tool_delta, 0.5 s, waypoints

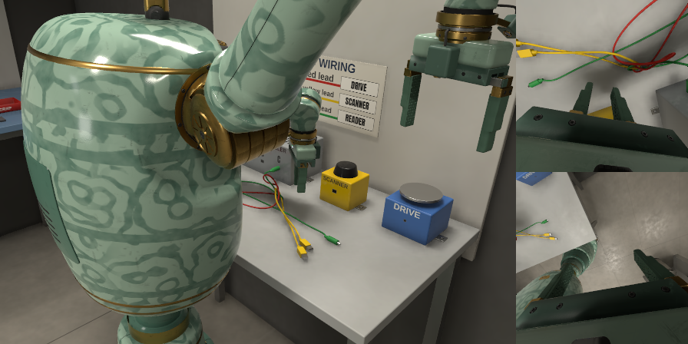R 258 193 567, 0 100 0, 56 0 -83, 110. L 115 504 1021, 0 100 0, -11 0 99, 34. Base. Camera 584, 0 42 91, 100 -1 0

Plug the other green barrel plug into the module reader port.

R500500500 L473433505500500389500
